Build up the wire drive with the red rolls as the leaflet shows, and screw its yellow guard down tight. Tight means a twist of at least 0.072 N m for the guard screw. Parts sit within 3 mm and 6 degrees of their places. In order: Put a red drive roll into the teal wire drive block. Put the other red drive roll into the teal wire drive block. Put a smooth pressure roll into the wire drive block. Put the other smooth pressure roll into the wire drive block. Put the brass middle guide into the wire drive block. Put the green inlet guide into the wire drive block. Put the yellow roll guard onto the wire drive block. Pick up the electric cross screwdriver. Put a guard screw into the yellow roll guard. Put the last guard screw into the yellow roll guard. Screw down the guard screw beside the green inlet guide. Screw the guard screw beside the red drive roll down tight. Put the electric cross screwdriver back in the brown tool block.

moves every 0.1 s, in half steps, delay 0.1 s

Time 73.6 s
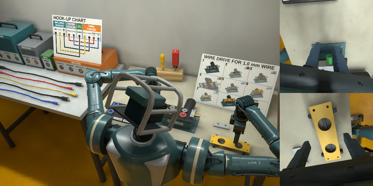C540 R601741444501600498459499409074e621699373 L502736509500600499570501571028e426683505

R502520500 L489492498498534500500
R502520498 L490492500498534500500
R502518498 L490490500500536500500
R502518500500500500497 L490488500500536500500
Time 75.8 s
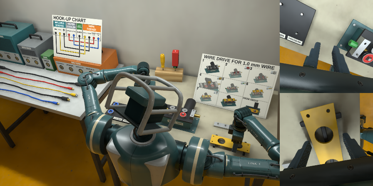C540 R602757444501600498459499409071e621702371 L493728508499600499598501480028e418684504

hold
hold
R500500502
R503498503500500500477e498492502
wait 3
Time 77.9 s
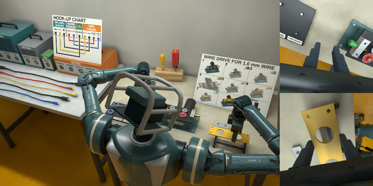C540 R597739450501600498459499409058e621696379 L493728508499600499598501480028e418684504

R448450551e497454568
R444462551
R440476552
R434488554
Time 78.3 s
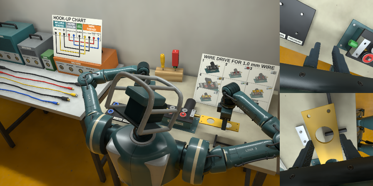C540 R585731460501600498459498409058e620687395 L493728508499600499598501480028e418684504

R432496554
R430500552e476474575
R429498551e469472574
R428496553
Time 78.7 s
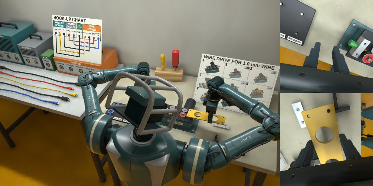C540 R571731471501600498459498409058e615682411 L493728508499600499598501480028e418684504

R428498553
R429500551
R429500549
R429500551
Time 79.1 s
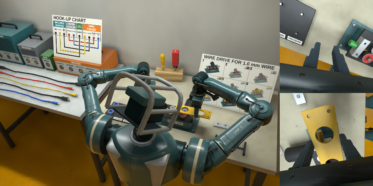C540 R556730482501600498459498409058e606679427 L493728508499600499598501480028e418684504

R431504550e448490563
R446512541e456494549
R461518529
R477520517
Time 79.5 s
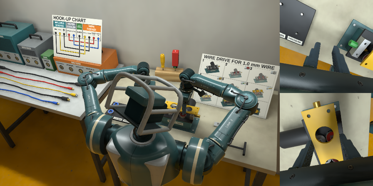C540 R544733491501600498459498409058e597678438 L493728508499600499598501480028e418684504

R486516511
R495510505
hold
hold
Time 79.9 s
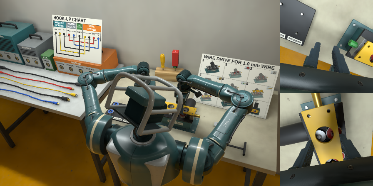C540 R542735493501600498459499409058e596679439 L493728508499600499598501480028e418684504

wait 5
R498500500
R496500501
R494500501500502500500
hold
R498500500
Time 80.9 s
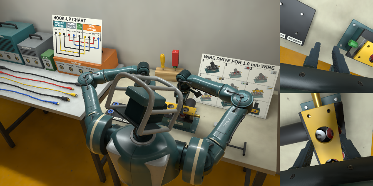C540 R541735493501600498458499409058e595679440 L493728508499600499598501480028e418684504

R498500500
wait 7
R500500500
R500502500
hold
R500504500
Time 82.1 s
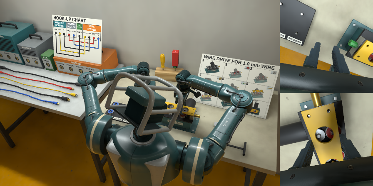C540 R541735493501600498458499409058e595679440 L493728508499600499598501480028e418684504

R500504500
R500504500
R500502500
hold
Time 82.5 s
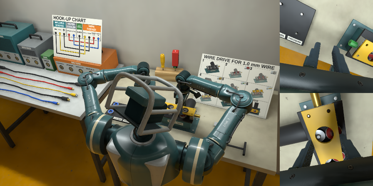C540 R541736493501600498458499409058e595679440 L493728508499600499598501480028e418684504

hold
R500502500
R500504500
R500508500
R502508500
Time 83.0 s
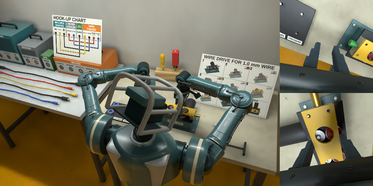C540 R541737493501600498458499409058e596680440 L493728508499600499598501480028e418684504

R502508500
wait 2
R502504500500498500500
R500504500500498500514
R500502500500498500512
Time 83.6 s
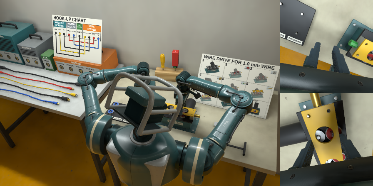C540 R541737493501600498459499409058e596680440 L493728508499600499598501480028e418684504

hold
hold
hold
hold
R502480500
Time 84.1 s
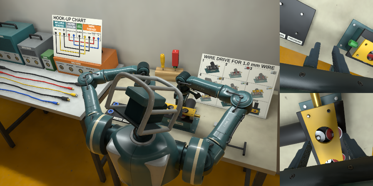C540 R541737493501600498459499409070e596680440 L493728508499600499598501480028e418684504

R505460497
R529456492
R554466484
R578480474
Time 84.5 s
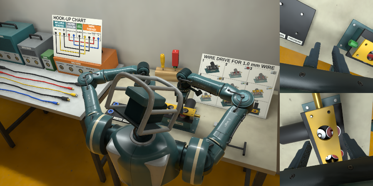C540 R545730491501600498459499409070e599678436 L493728508499600499598501480028e418684504

R589492466e552504437
R593502465e551508433
R593506467
R591514468
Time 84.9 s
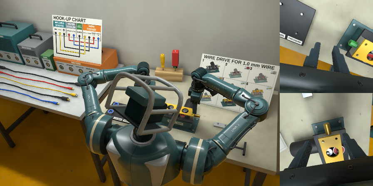C540 R564729485501600498459499409070e609680422 L493728508499600499598501480028e418684504

R589524468
R576528473
R559526479
R540516485
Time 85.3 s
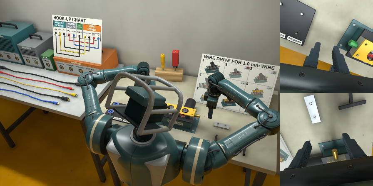C540 R581734479501600498459499409070e616685411 L493728508499600499598501480028e418684504

R526510490
R513506495
hold
R500500500
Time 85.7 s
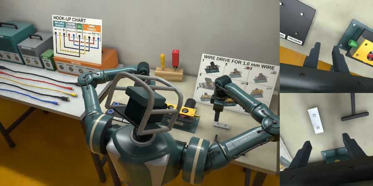C540 R586736477501600498459499409070e617687408 L493728508499600499598501480028e418684504

hold
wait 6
R500496500e500490498 L500496500
R500486500e498480498 L500486500e502482500
R500472500e500470500 L500472500e502470500
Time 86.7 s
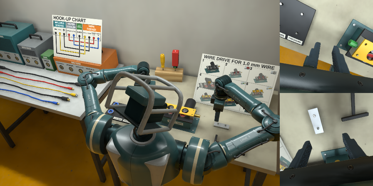C540 R586734477501600498459499409070e617685408 L493727508499600499598501480028e418683504

R500460500e500460500 L500462500e502460500
R500454500e500456500 L500454500e502456500
R500446500e498454500 L500446500e502452500
R500448500e498454500 L500448500e502454500
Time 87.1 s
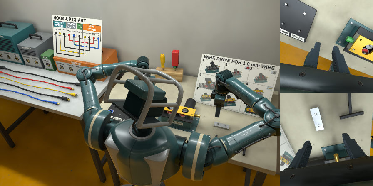C540 R586725477501600498459499409070e617676408 L493717508499600499598501480028e419674504

R500454500e500456500 L500454500e502456500
R500460500e500460500 L500460500e502458500
R500460500e500460500 L500460500e502460500
R500462500e500462500 L500464500e500462500
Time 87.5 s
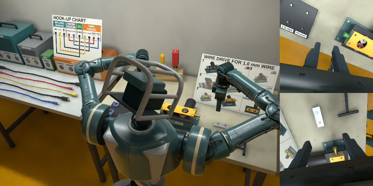C540 R586715477501600498459499409070e617667408 L493708508499600499598501480028e419665504

R500464500e500462500 L500464500e500462502
R500460500e500458500 L500460500e500458502
R500454500e500454500 L500454500e500454500
R500454500e500454500 L500454500e500454500
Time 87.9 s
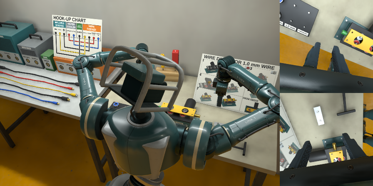C540 R586706477501600498459499409070e617658408 L493699508499600499598501480028e419656504

R500454500e500456500 L500454500e502454500
R500458500e500458500 L500458500e500458500
R500458500e500458500 L500458500e500458500
R500460500e500458500 L500460500e500458500
